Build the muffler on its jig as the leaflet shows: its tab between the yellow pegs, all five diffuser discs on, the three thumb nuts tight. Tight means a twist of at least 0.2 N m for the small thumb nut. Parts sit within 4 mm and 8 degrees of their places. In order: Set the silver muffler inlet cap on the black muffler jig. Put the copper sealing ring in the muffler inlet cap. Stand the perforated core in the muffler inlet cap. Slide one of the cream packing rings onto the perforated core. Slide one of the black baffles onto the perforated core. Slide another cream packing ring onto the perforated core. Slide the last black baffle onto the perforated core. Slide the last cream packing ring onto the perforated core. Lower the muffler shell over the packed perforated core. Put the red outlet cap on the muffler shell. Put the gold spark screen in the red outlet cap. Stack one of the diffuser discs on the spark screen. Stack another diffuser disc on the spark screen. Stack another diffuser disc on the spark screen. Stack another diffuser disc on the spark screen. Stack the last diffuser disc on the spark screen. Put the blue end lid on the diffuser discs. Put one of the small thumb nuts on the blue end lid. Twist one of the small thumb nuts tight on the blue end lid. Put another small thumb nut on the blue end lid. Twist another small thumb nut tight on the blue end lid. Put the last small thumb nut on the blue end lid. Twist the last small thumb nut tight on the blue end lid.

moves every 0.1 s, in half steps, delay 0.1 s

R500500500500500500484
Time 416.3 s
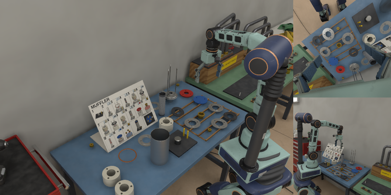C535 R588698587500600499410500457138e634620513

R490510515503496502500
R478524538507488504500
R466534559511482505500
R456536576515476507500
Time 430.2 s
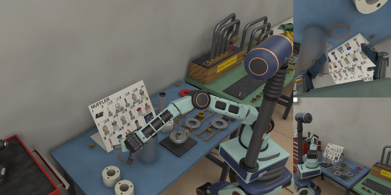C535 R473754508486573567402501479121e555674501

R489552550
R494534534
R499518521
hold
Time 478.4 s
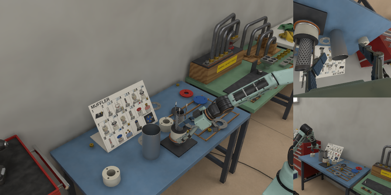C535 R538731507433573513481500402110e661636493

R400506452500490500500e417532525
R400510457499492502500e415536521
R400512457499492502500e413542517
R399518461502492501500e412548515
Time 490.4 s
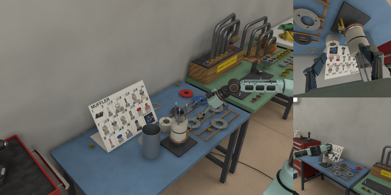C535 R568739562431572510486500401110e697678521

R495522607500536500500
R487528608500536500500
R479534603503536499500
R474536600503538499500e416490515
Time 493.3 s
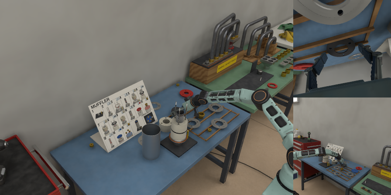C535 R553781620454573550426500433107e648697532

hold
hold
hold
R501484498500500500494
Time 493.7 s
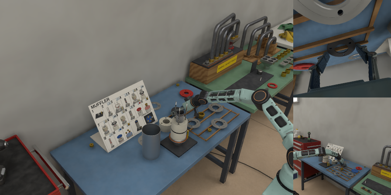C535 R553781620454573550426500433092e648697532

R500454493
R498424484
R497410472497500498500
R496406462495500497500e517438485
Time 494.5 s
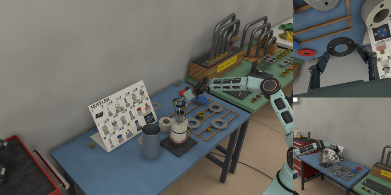C535 R552751609456576548426500433092e652675526

R493416441493500496500e508448472
R492416438494500494500e507454474
R492418438494500494500
R491418432493500496500
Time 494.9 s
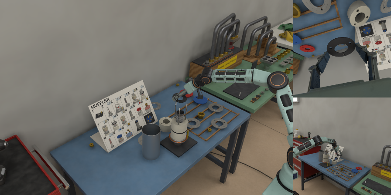C535 R551733597459579545426500433092e654663520

R491420430493498496500
R492422428496498495500
R490426427496500495500
R489430424493500496500e496466466
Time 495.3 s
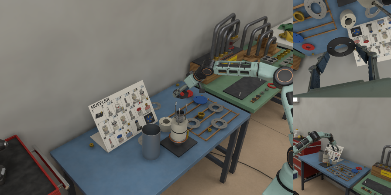C535 R549715582461582542426500432092e654652511

R490434420493500496500e497470467
R490436415495500497500
R488440411495500497500
R489454414495500497500
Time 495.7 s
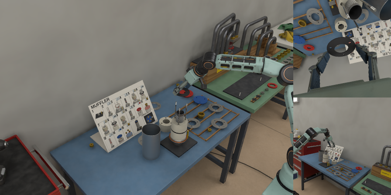C535 R547701564464584540426500433092e654643503

R488466416495498497500
R491482432
R494500458498500496500e498492489
R498512482e499502502
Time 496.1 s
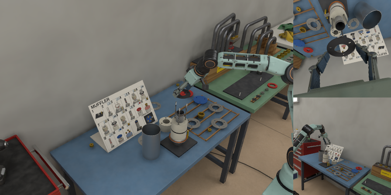C535 R545693547465586537427500432092e653637494

R499514494
R500508500
hold
hold
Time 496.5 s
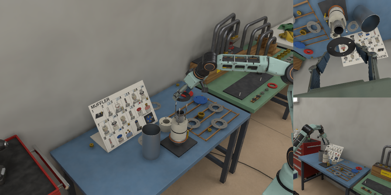C535 R545695545467587537426500432092e653637495

hold
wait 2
R499528497
R498556496499502502500
R498556496
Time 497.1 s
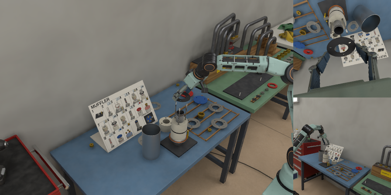C535 R545698545467587537426500432092e653638495

R499540497
R501530498
R500530500e501508510
R500544500e499510513
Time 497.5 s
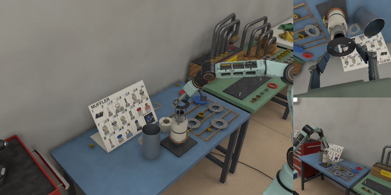C535 R545708544466587537426499433092e653638496

R500558500e496510514
R500554500
R501542498
R501536498
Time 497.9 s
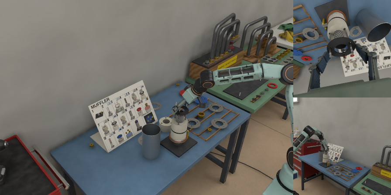C535 R544719544466587537426499433092e652640499

R500542500
R500554500
R500560500
R500546500e491514513
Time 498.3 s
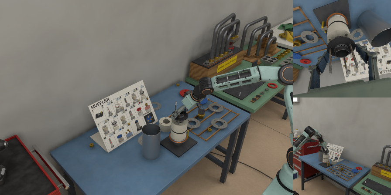C535 R545729544466587537426499433092e650642500

R501528498
R501512498
hold
hold
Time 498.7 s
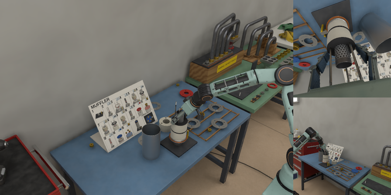C535 R545737544466587537426500433092e648644502

hold
R500500500500500500517
R500498500
hold
R502492501
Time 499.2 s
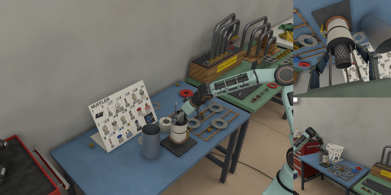C535 R544737544466587537426499433099e648644502

R501464503
R500434504
R496412509502496501500e517488492
R492410523502492501500e518496502
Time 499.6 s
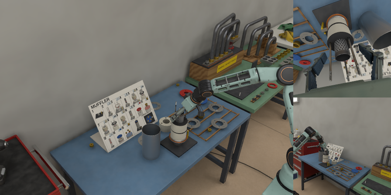C535 R544729544466587537426499433109e650642500

R487430546504484505500e519512519
R481460562509474508500e521530537
R477482573510468511500
R476494575509466513500
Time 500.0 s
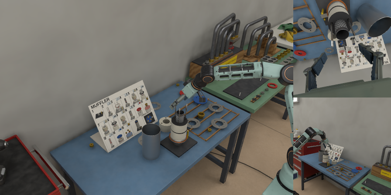C535 R542714553459584535435500424109e654644504

R476504577509466513500
R476514575509466513500
R478540571507468514500
R481564562506472513500
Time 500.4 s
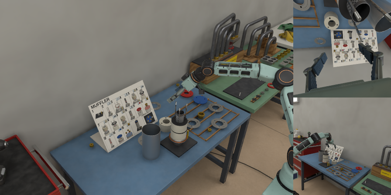C535 R536714570443578527457500410109e657659517

R488586545503482509500e507584545
R491600525504492505500e504566531
R495604511e503550521
R498606503
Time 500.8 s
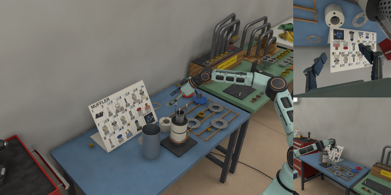C535 R533732580435573520471500404109e658677527

R499602502
R500594500
R502570501
R500546500
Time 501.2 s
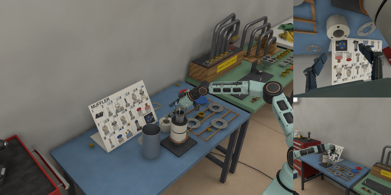C535 R533754581435573520471500404109e657685530

R500520500
R500506500
hold
hold
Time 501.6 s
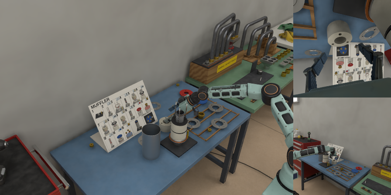C535 R533760581435573520470500404109e656688531

R493528500e494524506
R486558503e486540507
R488572504
R495560504
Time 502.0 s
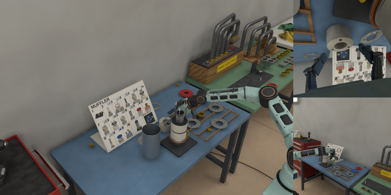C535 R531768581435573520471500404109e654692532

R500546500
R500532500500500500500
R500516500
hold
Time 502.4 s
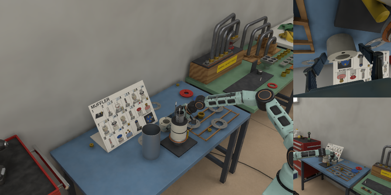C535 R531777581435573520471500404109e652698533

hold
R500498500500500500478
R500500500
hold
hold
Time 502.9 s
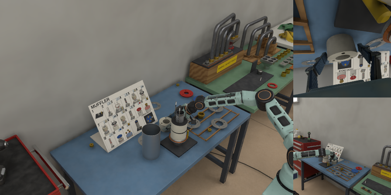C535 R531777581435573520471500404098e652698533

hold
hold
R500500500500500500497
hold
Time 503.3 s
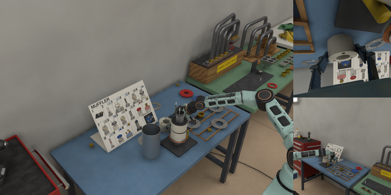C535 R531777581435573520471500404088e652698533

R500500500500500500496
hold
hold
hold
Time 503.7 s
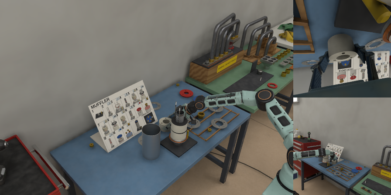C535 R531777581435573520471500404085e652698533

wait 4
R500496500
R500470500
R500438500
R502414497500494500500
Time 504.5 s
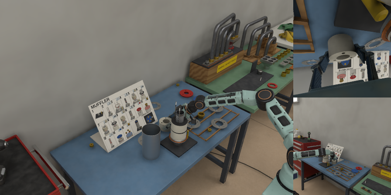C535 R531775581435573520471500404084e652696532

R503404492500486500500e522486500
R503396492500482500500
R505400492500480500500
R504398486500478500500
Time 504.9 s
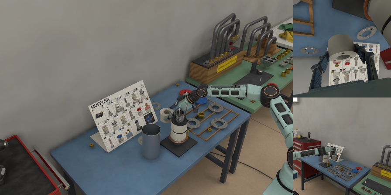C535 R531754580433573515478500402084e656691532

R505398484500478500500
R506400480500476500500e493486496
R507402478500476500500
R511404476498476499500
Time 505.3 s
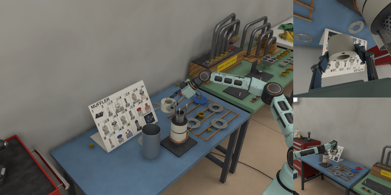C535 R533732576432573503496501400084e656686531

R510404470497474501500
R510406466499476502500
R515406462500476500500
R517408456500476500500e478472486
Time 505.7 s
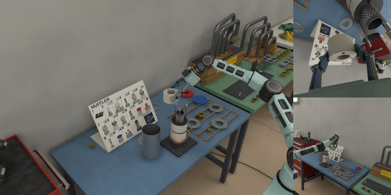C535 R535711570432573490514500401084e652680528

R520414451500476500500e483474486
R524420441500478500500e495470485
R526430434500480500500e510470488
R528458430500482500500
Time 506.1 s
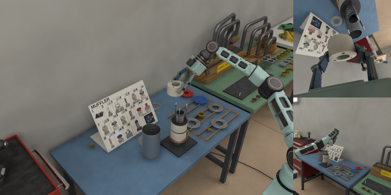C535 R540691559435573478532500405084e650673525

R528484430498484499500
R523508450498490499500
R512522474498494499500
R503522492
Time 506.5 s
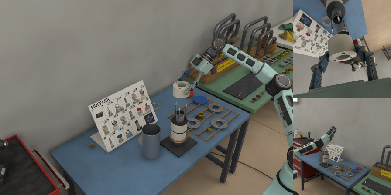C535 R545686545438573472542501409084e658670524

R501516498
hold
R500502500
hold
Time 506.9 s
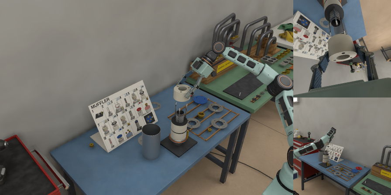C535 R546690544439573471543500410084e660671525

hold
hold
R501528503501500503500
R501554506501502503500
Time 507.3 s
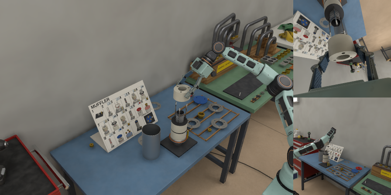C535 R546690544439573470543500410084e660671525

R503556507e522532514
R501542503
R500532500
R500530500
